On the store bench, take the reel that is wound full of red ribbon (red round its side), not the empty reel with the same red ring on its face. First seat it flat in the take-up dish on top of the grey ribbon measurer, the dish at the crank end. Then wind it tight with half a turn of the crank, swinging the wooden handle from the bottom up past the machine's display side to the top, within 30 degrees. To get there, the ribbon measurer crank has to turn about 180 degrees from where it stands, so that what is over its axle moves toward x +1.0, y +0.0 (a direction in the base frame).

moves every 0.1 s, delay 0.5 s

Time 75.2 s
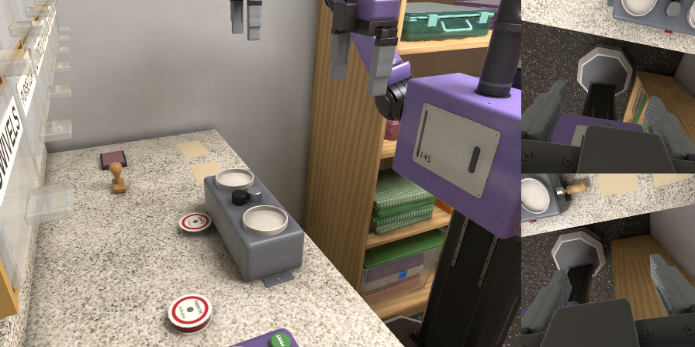C528 R487537499500600500461500592094e554518534 L534542410500600500461500592094e612509389

hold
L495505497500500501500e496502494
L487513492499501502500e491505486
L477524485498502504500e487507483
L467533478498503505500
L462539475498503506500
L459542473498503507500
L458543473497503508500
L458543473497503508500
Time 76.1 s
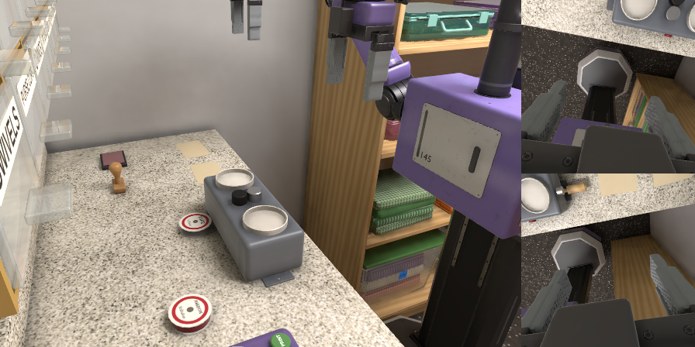C528 R487537499500600500461500592094e554518534 L530546408498600499462500593094e609510386

L458543473497503508500
L458542473497503508500
L458542473497503508500
L458542473497504508500
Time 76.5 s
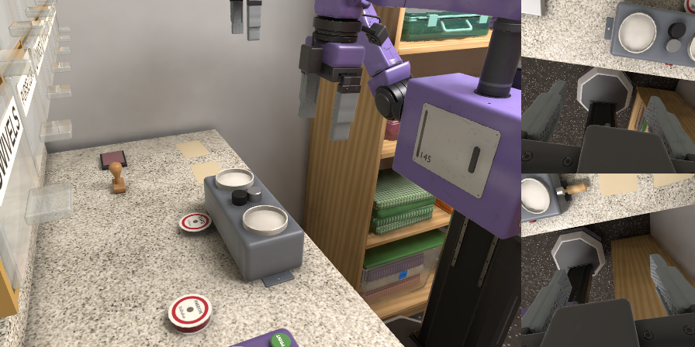C528 R487537499500600500461500592094e554518534 L516560399491599497466500594094e602514381

L458543473498504508500
L458543473498503508500
L458544474498503508500
L459545475498503508500
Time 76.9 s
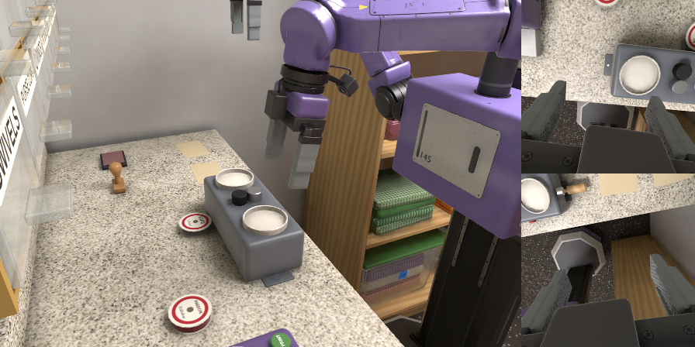C528 R487537499500600500461500592094e554518534 L501575390482598494469500595094e594520378

L461546477498503508500
L463546480498503508500
L469541485498503507500
L477534490498502506500
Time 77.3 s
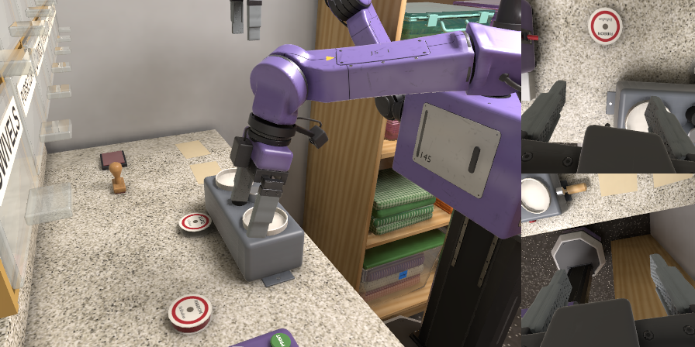C528 R487537499500600500461500592094e554518534 L486591381473596493473500596094e584530376

L486522495
L494511498
hold
hold
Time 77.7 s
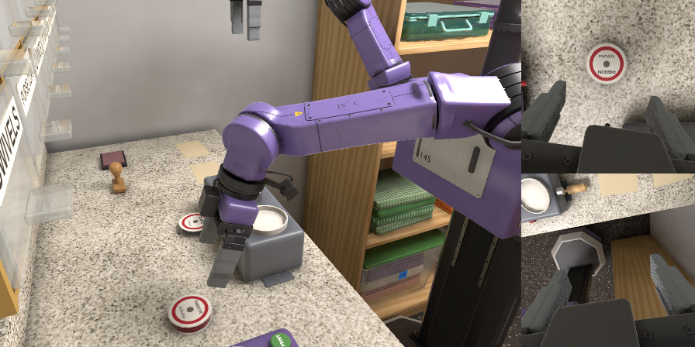C528 R487537499500600500461500592094e554518534 L473607373466594492477500597094e575542375

hold
L499501499500500501496
L496508499
L493516498500501501497
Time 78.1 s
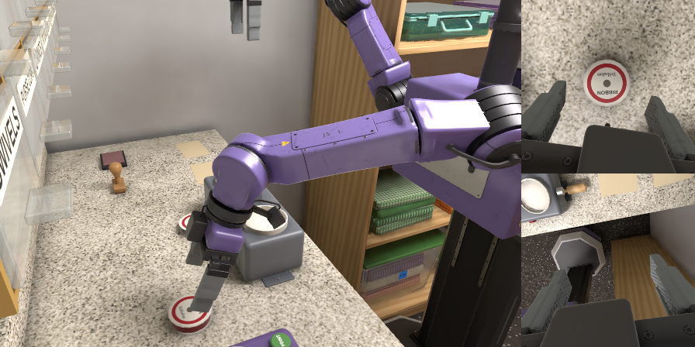C528 R487537499500600500461500592094e554518534 L470613372463592491478500597094e573546375

L489525497
L488529497
R500500500 L489527497
L491521498
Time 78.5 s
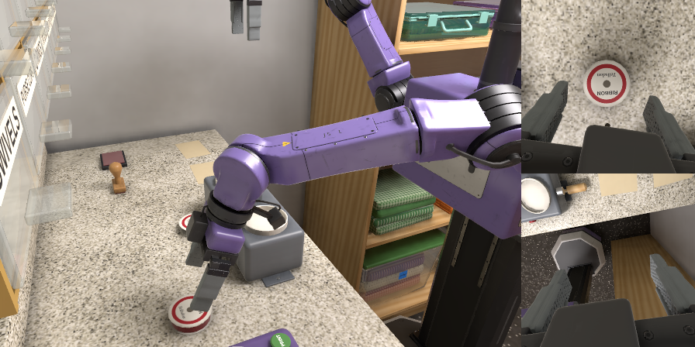C528 R487537499500600500461500592094e554518534 L469613372462592491478500597090e573547375

L495512499
hold
L499501499
L500501500500500500460
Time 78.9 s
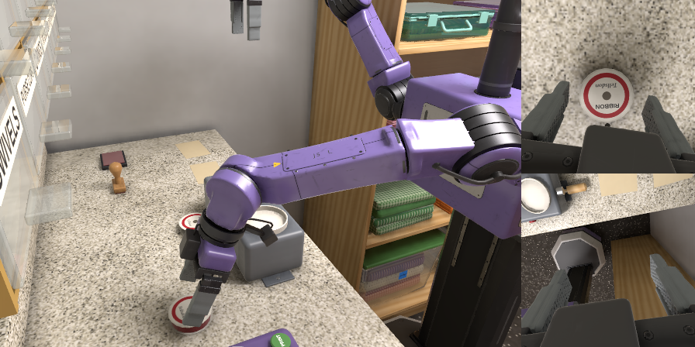C528 R487537499500600500461500592094e554518534 L465622371462592492479500598087e569555376

L500500500500500500460
L500500500500500500460
L500500500500500500490
L500500500500500500490
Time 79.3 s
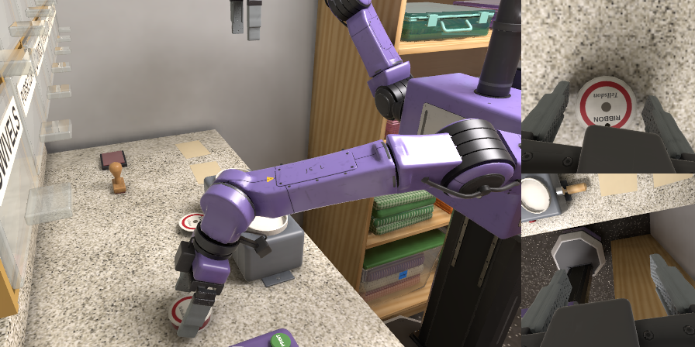C528 R487537499500600500461500592094e554518534 L464625371461592492479500598087e568559377

L500500500500500500490
hold
hold
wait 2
Le501502496
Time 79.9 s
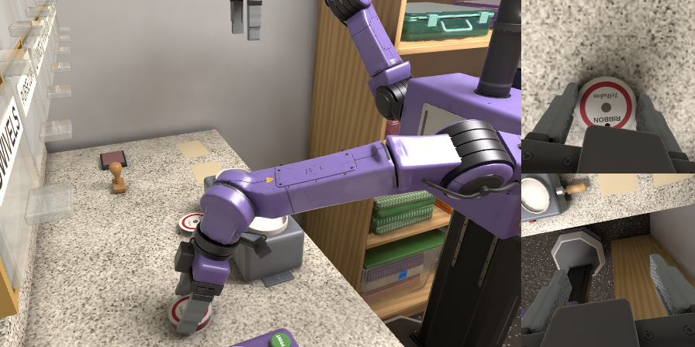C528 R487537499500600500461500592094e554518534 L464626371461592492479500598069e568559377

Le501506490
Le503509486
Le502511486
Le502513487
Le502514488
Le501516489
Le501516490
L500500500e501517491
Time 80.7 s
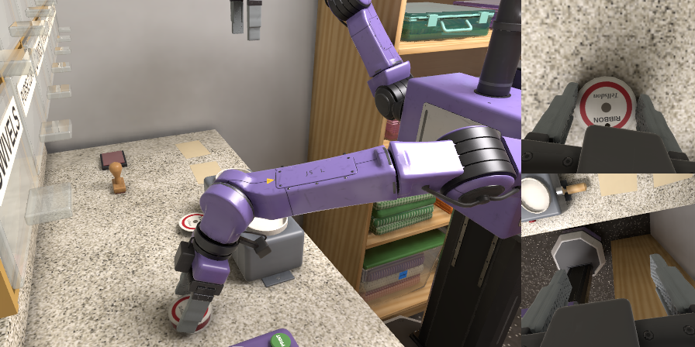C528 R487537499500600500461500592094e554518534 L464626371461592492479500598069e568562373

Le502518492
Le501519494
L500499500e500518496
L500489500e499508499
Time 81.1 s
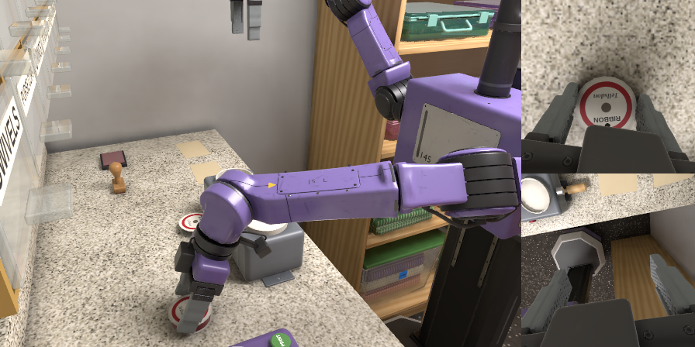C528 R487537499500600500461500592094e554518534 L464626371461592492479500598069e568567369

L500477499
L501460501
L502448505
L503442514
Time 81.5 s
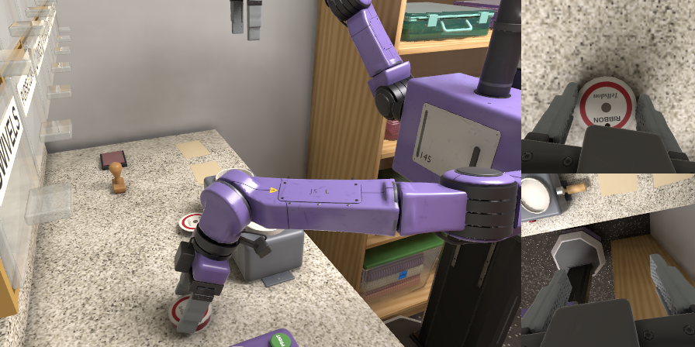C528 R487537499500600500461500592094e554518534 L464626371461592492479500598069e569573367

L504442523499500499500
L506450535
L509459546e500481515
L511472555e499486513
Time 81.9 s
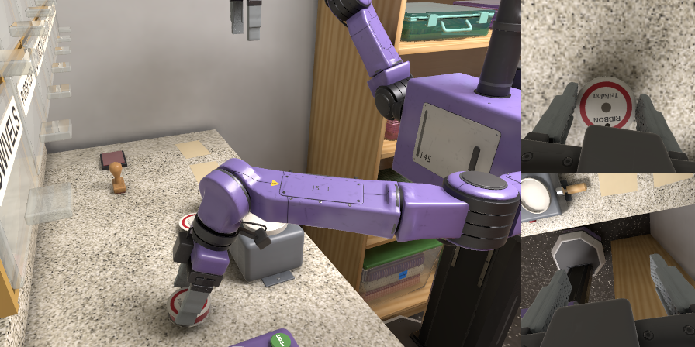C528 R487537499500600500461500592094e554518534 L464617371461592492478500598069e569569367

L512483560e499490513
L512492562e498491516
L512497563e497493519
L512499564e497494523
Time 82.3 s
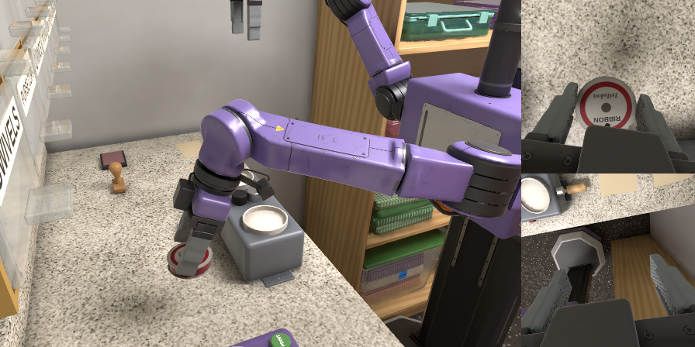C528 R487537499500600500461500592094e554518534 L466597380462592491478501598069e569560373

L512501564501500500500e495495527
L512501564e496496530
L512500563e497497533
L512502562e498498536
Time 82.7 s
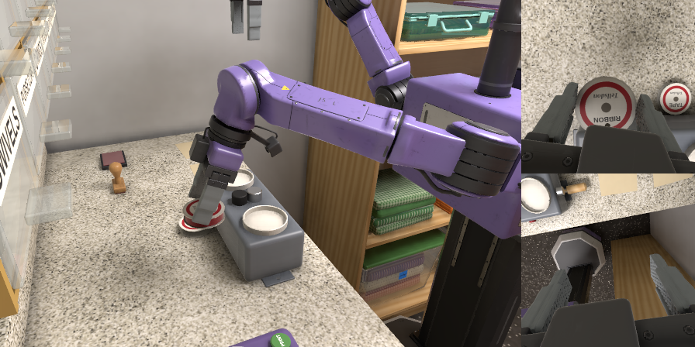C528 R487537499500600500461500592094e554518534 L470591401462592491478501598069e568557378

L512504560e499499538
L510506550e499502534
L508507539500500500500
L505505523
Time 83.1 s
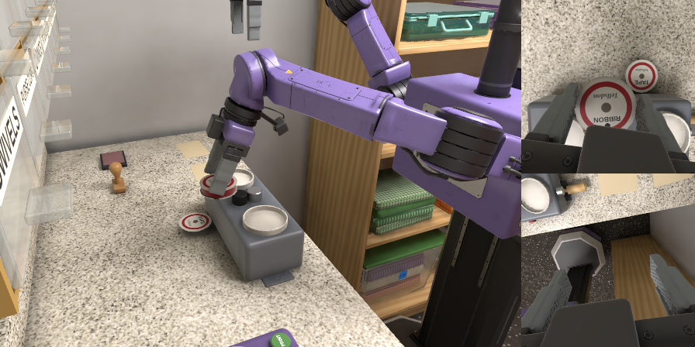C528 R487537499500600500461500592094e554518534 L474591423462592491478500598069e567555389

hold
hold
L500500500
hold
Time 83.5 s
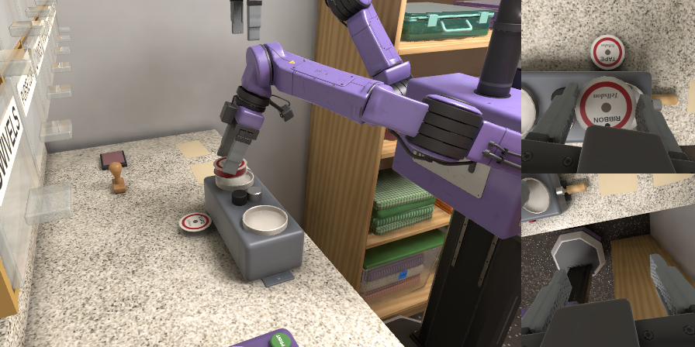C528 R487537499500600500461500592094e554518534 L478593443462592491478501598069e566555401

hold
L500506499
L501514498
L501517498
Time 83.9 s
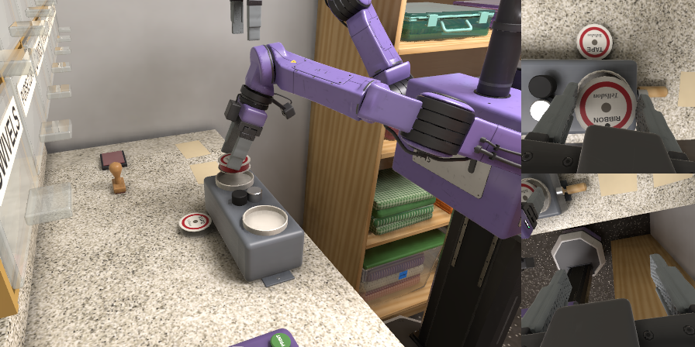C528 R487537499500600500461500592094e554518534 L479594447462592491478500598069e567556403

L501516499
L500513499
L500511500
L500508500
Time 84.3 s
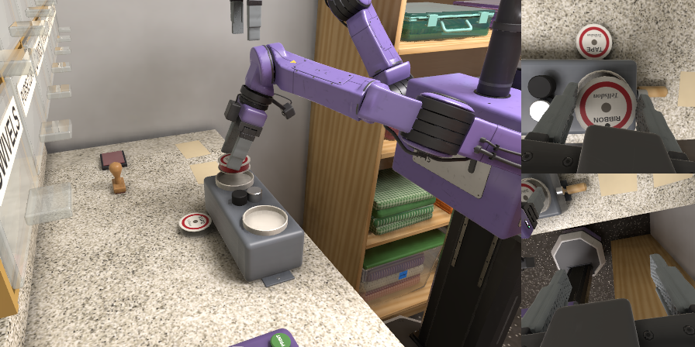C528 R487537499500600500461500592094e554518534 L479595448462592491478500598069e566556402

hold
hold
L500500500500500500516
hold
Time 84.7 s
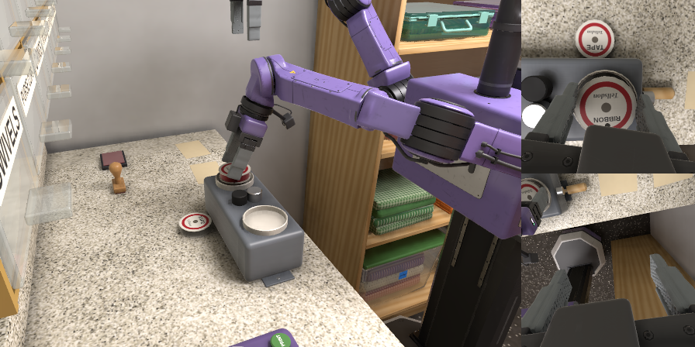C528 R487537499500600500461500592094e554518534 L479601447462592491478500598069e566558400

hold
L501500500
L501500500
hold
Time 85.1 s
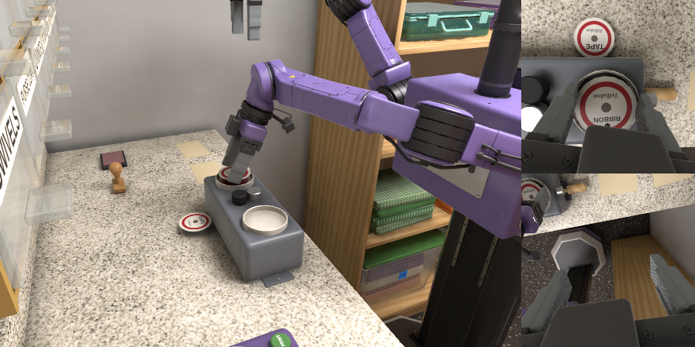C528 R487537499500600500461500592094e554518534 L479602447462592491478500598069e566558400

hold
hold
hold
R498507497500496500500 L500487500
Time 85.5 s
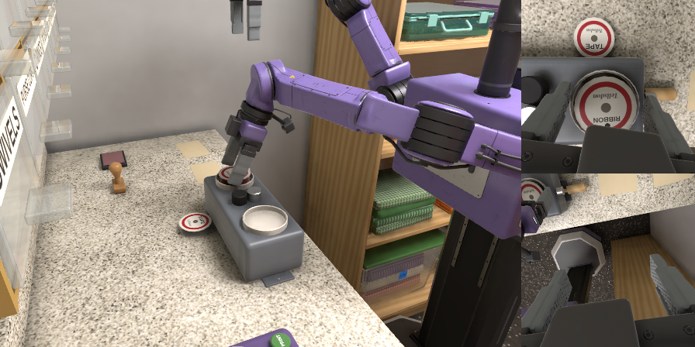C528 R487537499500600500461500592094e554518534 L479602447462592491478500598085e566558400

R496514494500490500493 L502474498e503492501
R493524490500484500500 L509460492e504485491
R491530487500480500496 L517456483
R490534485500478500500 L529460472
R490534484500477500496 L537468464
R490535484500477500500 L542475460e520477440
R490535485500477500496 L542479461e522482445
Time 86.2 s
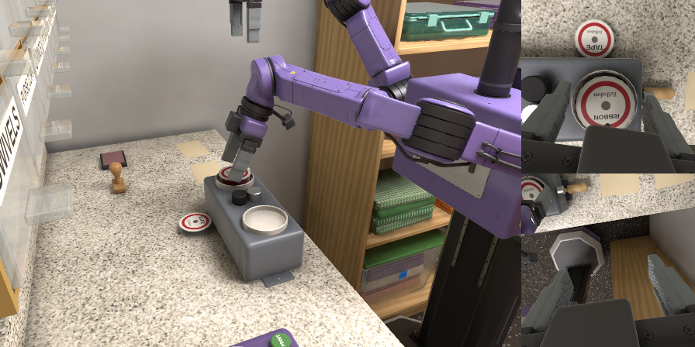C528 R486540498500600500455500589087e552520536 L479597447462592491478500598085e566555400

R490535486499477500500 L535483468e521487457
R489535486499477501495 L527488476e517490470
R489536486499477501500 L516494486
R489536486500477500496
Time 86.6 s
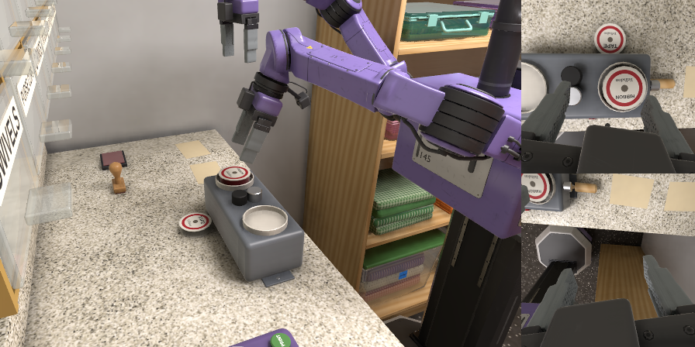C528 R482552493500600501433500574079e547524537 L489583437461592491478500598085e571546382

R489535485500477500500
R490535485500477500496
R490536485499477500500
R491536486499477500497
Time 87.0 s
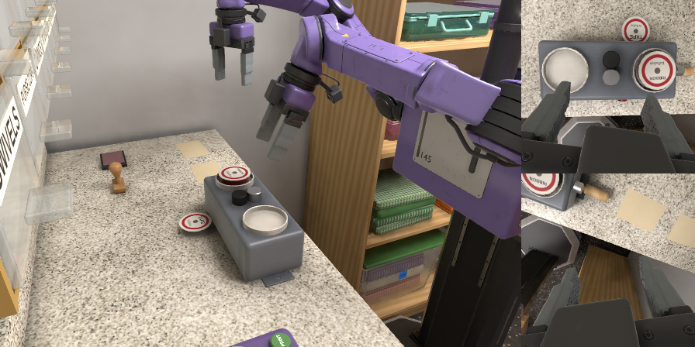C528 R478565488500600500415500552070e542529538 L501577427461592492478500598085e578542369

R492537487499477500500
R493538488500477501500
R494540488500477501500
R495541489500477501497
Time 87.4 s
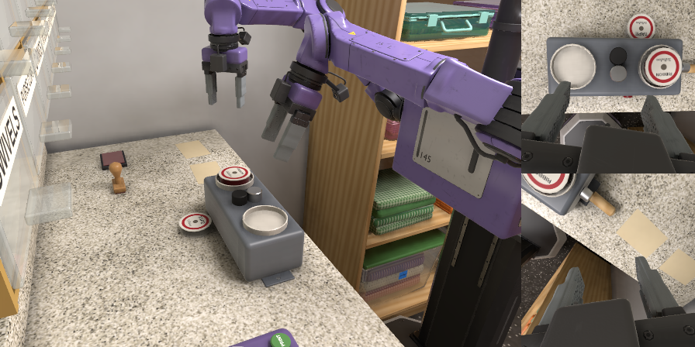C528 R475578482500600501403500526062e537533536 L502577426462592491478500598085e578542369

R497541490500478500500
R499541491500479500500
R500535493499482500500
R501527495499486500500
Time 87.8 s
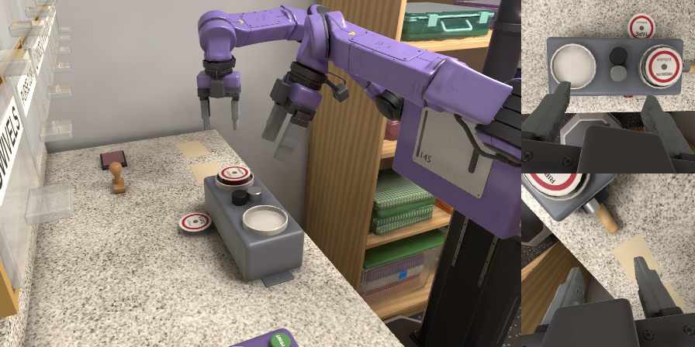C528 R472591478500600500400500497059e532538535 L502577426462592491478500598085e578542369

R501515498
R501507499
hold
hold
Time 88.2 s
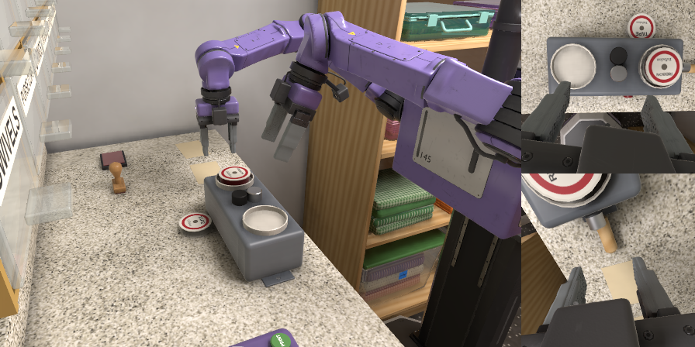C528 R471606474500600501404501470056e529543534 L502577426462592491478500598085e578542369

hold
R500510500500500501494
R500522500500500501490
R500534501
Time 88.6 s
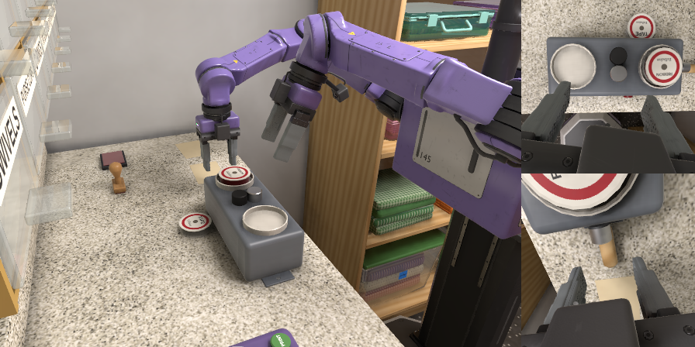C528 R471611473500600500408500461056e528545534 L502577426462592491478500598085e578542369

R500538500
R500535500
R500528500
R500517500
hold
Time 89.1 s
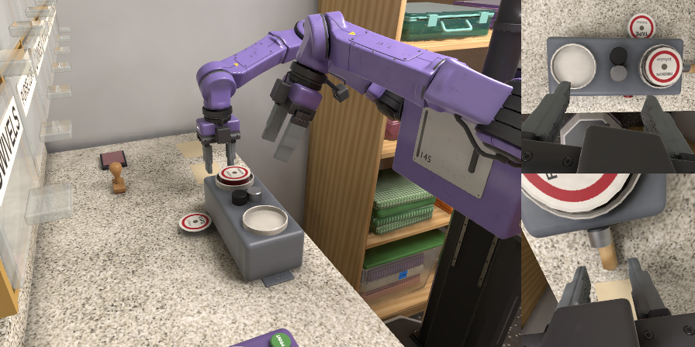C528 R471616473500600500408500462046e527547534 L502577426462592491478500598085e578542369

hold
R500500500500499500474
hold
hold
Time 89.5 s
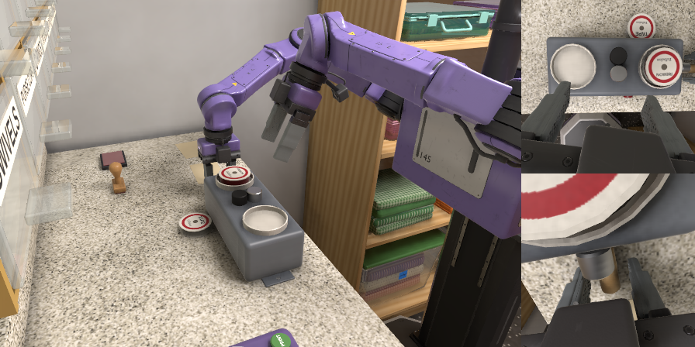C528 R471628473500600500408500462046e525551534 L502577426462592491478500598085e578542369

hold
hold
hold
R509498503
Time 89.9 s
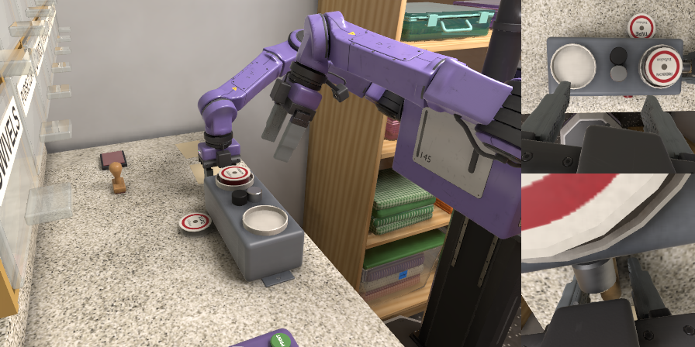C528 R471629473500600500408500461024e525552534 L502577426462592491478500598085e578542369

R517496506
R523492509500500500500
R524488509
R522484509
R519482507
R515479506500500499500
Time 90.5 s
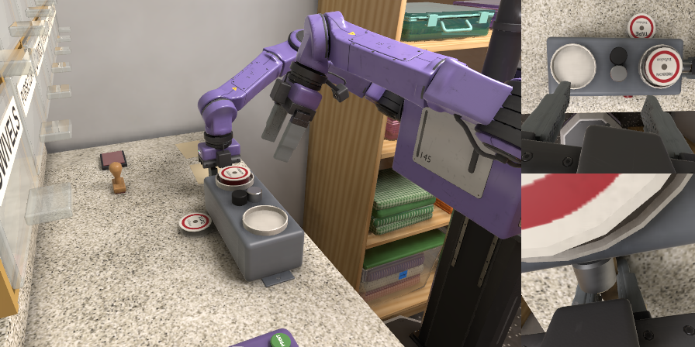C528 R472629474500600500408500461023e526551536 L502577426462592491478500598085e578542369

R512477504
R508475503
R504473501
R499473499
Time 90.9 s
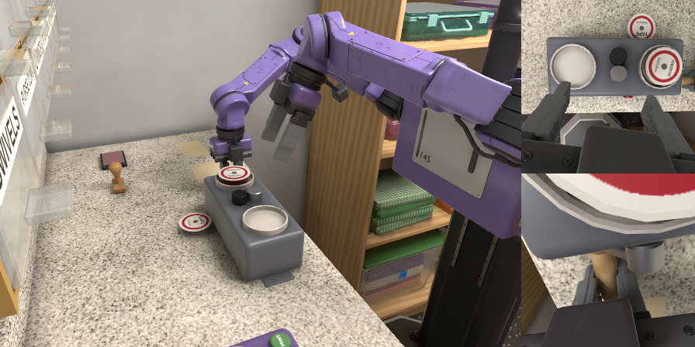C528 R479625477499600500408499461023e530549542 L502577426462592491478500598085e578542369

R495474497
R490475495
R486478493
R482482491
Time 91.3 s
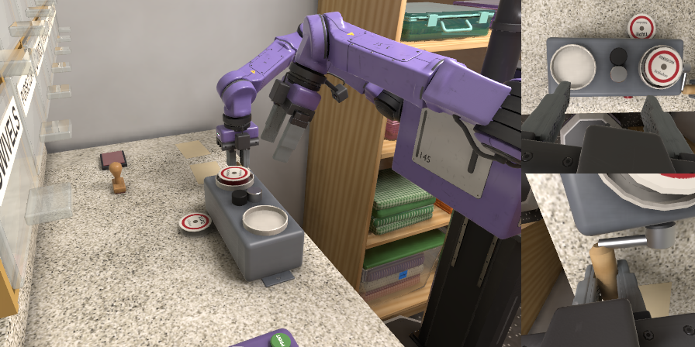C528 R482617478500600500408500461023e532547544 L501577426462592491478500598085e578542369

R478487490
R476492489
R476496490
R483501493
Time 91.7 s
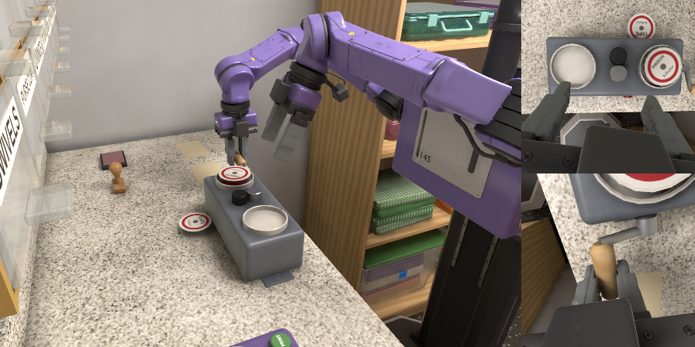C528 R480608477500600500408500461023e532543541 L502577426462592491478500598085e578542369

R491501496
hold
R498501499
hold
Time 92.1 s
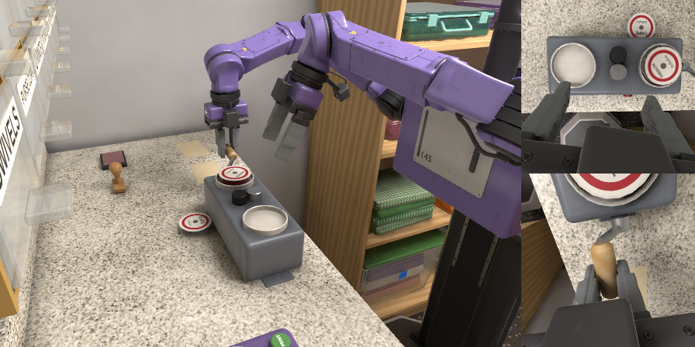C528 R474603475501600500408501461023e530542534 L502577426462592491478500598085e578542369

R498501499500500501523
hold
R499499499
R500487501499500501500
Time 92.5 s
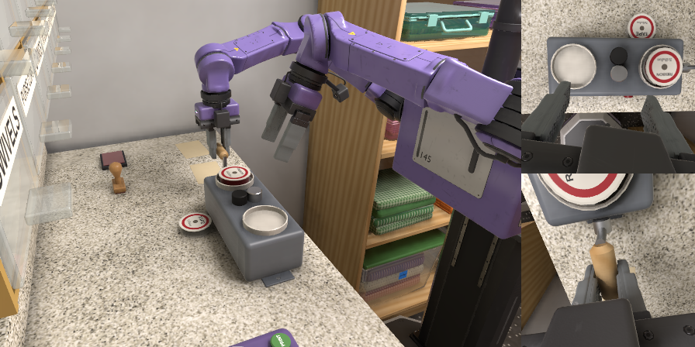C528 R471603473501600500408501461023e529542533 L502577426462592491478500598085e578542369

R499473504
R495461513 L501499500
R491457523
R489463527
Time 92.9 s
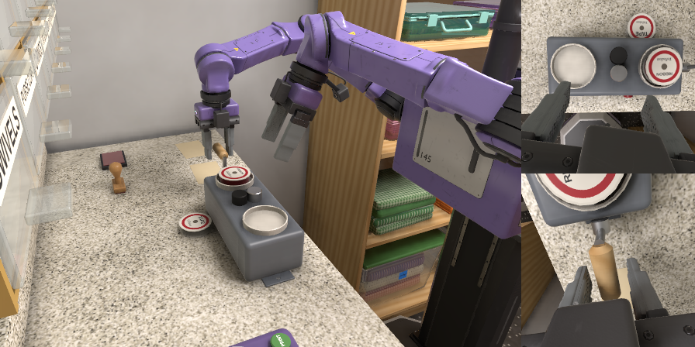C528 R470604473500600500408500461046e529542533 L502577426462592491478500598085e578542369

R490473525
R494485516
hold
hold
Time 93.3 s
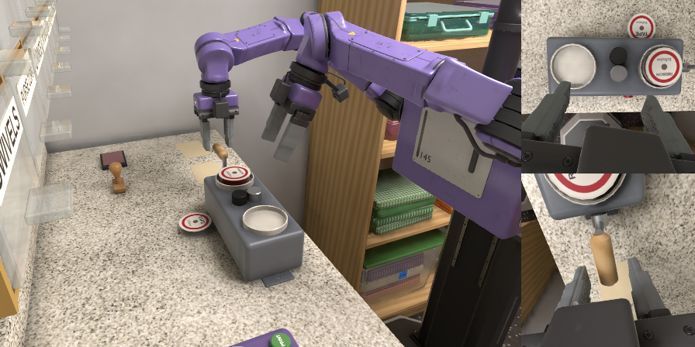C528 R469594476499600499408499461046e532539534 L502577426462592491478500598085e578542369

hold
R500500500 L500500500
hold
hold
